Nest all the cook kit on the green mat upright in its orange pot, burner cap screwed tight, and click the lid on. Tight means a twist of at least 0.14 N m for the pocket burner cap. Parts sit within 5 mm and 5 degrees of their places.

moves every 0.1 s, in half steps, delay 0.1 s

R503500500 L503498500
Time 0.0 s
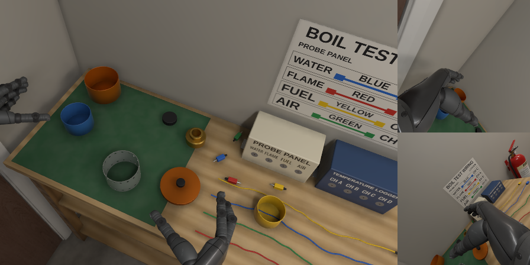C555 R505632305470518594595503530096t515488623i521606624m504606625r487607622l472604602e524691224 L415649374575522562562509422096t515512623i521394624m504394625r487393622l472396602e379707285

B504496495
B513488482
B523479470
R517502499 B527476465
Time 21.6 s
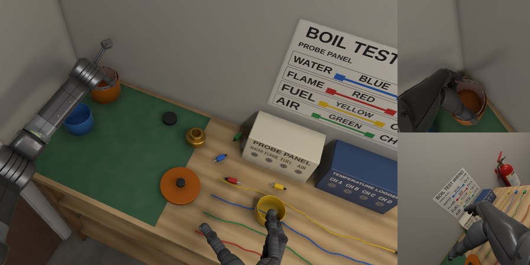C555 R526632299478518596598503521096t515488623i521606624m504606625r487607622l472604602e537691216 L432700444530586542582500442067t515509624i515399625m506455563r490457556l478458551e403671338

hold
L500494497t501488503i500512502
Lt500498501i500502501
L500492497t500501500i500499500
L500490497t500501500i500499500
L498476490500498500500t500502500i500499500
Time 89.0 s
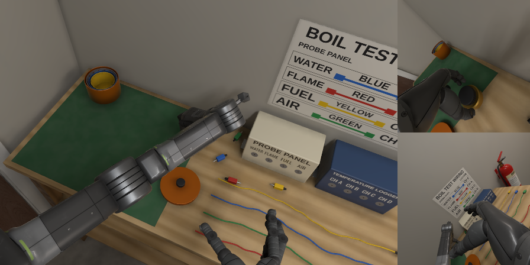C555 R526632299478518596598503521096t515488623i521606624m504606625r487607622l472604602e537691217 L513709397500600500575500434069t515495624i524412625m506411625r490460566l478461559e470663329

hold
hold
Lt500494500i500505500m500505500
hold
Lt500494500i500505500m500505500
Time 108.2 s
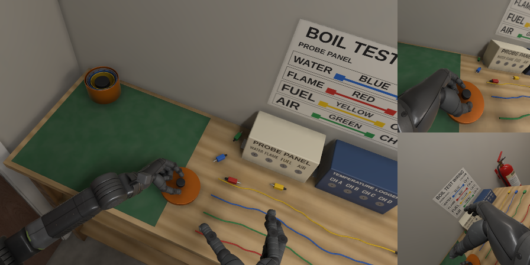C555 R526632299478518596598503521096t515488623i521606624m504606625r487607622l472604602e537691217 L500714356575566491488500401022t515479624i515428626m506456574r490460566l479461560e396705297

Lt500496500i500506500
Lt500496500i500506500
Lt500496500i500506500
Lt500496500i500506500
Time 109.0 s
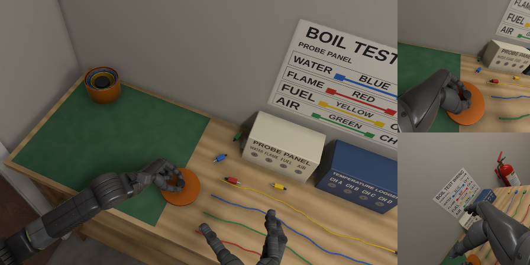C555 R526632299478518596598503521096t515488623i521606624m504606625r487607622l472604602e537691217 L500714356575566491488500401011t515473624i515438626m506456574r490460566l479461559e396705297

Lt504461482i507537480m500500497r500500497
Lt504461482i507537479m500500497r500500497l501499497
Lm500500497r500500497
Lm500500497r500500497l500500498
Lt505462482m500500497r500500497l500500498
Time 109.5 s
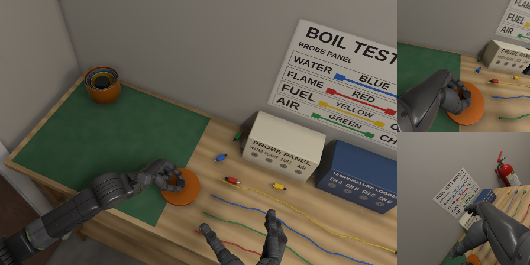C555 R526632299478518596598503521096t515488623i521606624m504606625r487607622l472604602e537691217 L500714356575566491488500401009t515471624i516438625m506456569r491460561l479460555e396705297

hold
L501486498m500500497r500499497l500499498
L501466498
L500440500m500500497l500499498e499488528
L501416498m500499498r499499499e504484541
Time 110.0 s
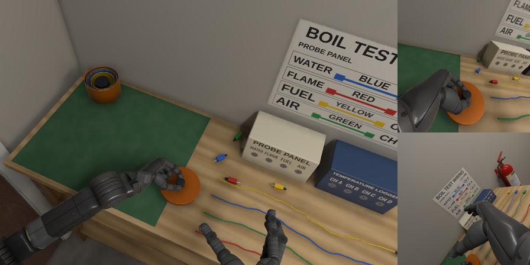C555 R526632299478518596598503521096t515488623i521606624m504606625r487607622l472604602e537691217 L500710356575565491488500401009t515471624i516438625m507456565r491459557l479459552e397704299

L492406509500496500500e506480548
L479406527500492500500
L460428550500484500500r500498499
L444454568500478500500
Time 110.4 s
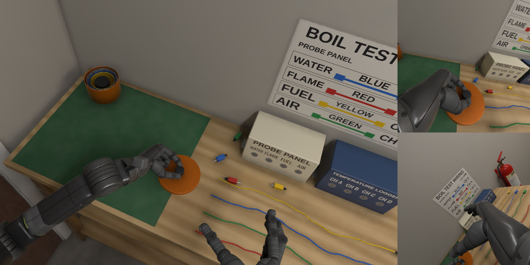C555 R526632299478518596598503521096t515488623i521606624m504606625r487607622l472604602e537691217 L498693360575565494492500400009t515471624i516438625m507455563r490459556l478459551e397700308

L434480580500474500500
L430492585500472500500
L430498585500472500500
L431498583500472500500e486490507
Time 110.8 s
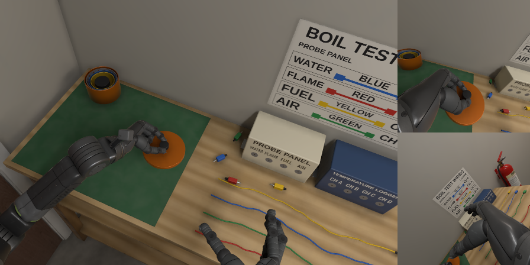C555 R526632299478518596598503521096t515488623i521606624m504606625r487607622l472604602e537691217 L484689377575565507510500400009t515471624i516438625m507455563r490457556l478459551e395698309

L433498584500472500500e491490511
L433498584502472501500e495490512
L431498586502470501500e501492514
L431496583502470501500
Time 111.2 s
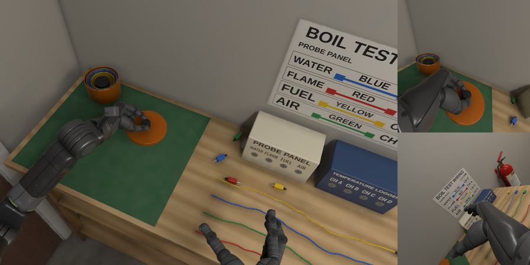C555 R526632299478518596598503521096t515488623i521606624m504606625r487607622l472604602e537691216 L470689395573565521529500404009t515471624i516438625m507455563r490457556l478459551e393696312

L431496583500472500500
L433498584500472500500
L431498586500472500500
L433498584502470501500e511482530
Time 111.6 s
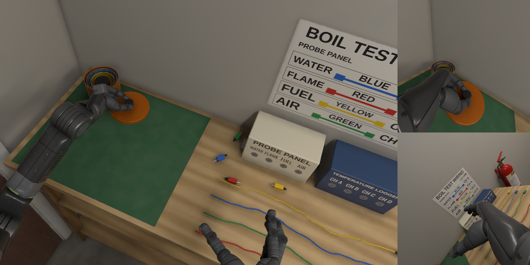C555 R526632299478518596598503521096t515488623i521606624m504606625r487607622l472604602e537691216 L456690412567565535546499411009t515471624i516438625m507455563r490457556l478459551e396694316

L433496584502470501500e511478533
L434496583502472501500e517476536
L434498583500472500500e521476537
L439504577500474500500e522476535
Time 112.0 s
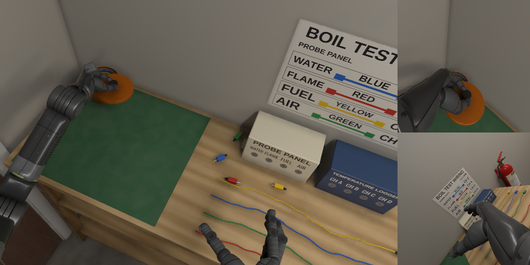C555 R526632299478518596598503521096t515488623i521606624m504606625r487607622l472604602e537691216 L442689430559565547562500422009t515471624i516438625m507455563r490457556l478459551e398689323

L451512563502478501500e521480528
L465518544502484501500
L480518523502490501500
L493508508
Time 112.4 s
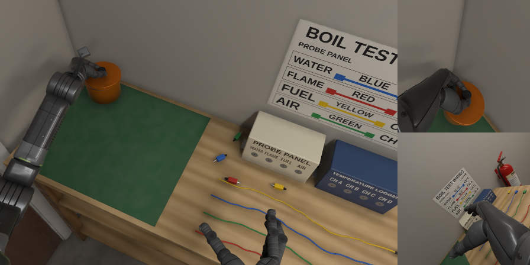C555 R526632299478518596598503521096t515488623i521606624m504606625r487607622l472604602e537691216 L432693442552565555572500431009t515471624i516438625m507455563r490457556l478459551e402686327

hold
hold
hold
hold
L498502496501500496500
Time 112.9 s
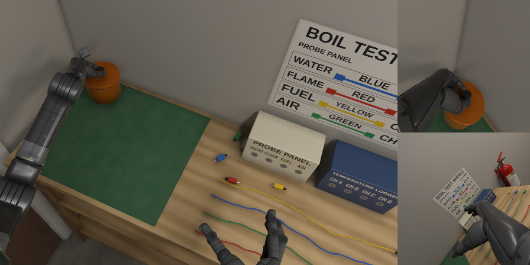C555 R526632299478518596598503521096t515488623i521606624m504606625r487607622l472604602e537691216 L432694443551565555573500432009t515471624i516438625m507455563r490457556l478459551e402686327

L495508496502498494500
L497516497502498494500
L500520497
L500514497
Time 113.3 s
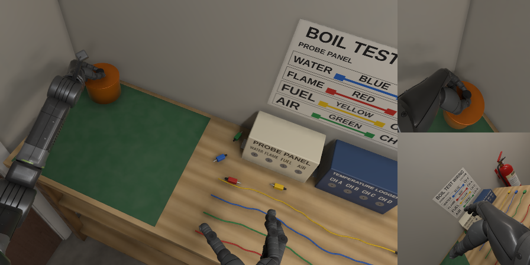C555 R526632299478518596598503521096t515488623i521606624m504606625r487607622l472604602e537691216 L432697443553563557574498432009t515471624i516438625m507455563r490457556l478459551e402688326

L500504497
hold
hold
Lt507462482l500499500
hold
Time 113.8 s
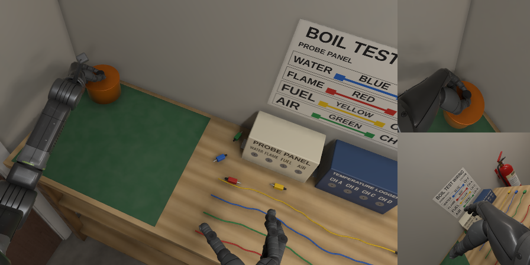C555 R526632299478518596598503521096t515488623i521606624m504606625r487607622l472604602e537691216 L431698443553563557574498432009t515471624i516438625m507455563r490457556l478459551e402689325

hold
L501494496
hold
hold
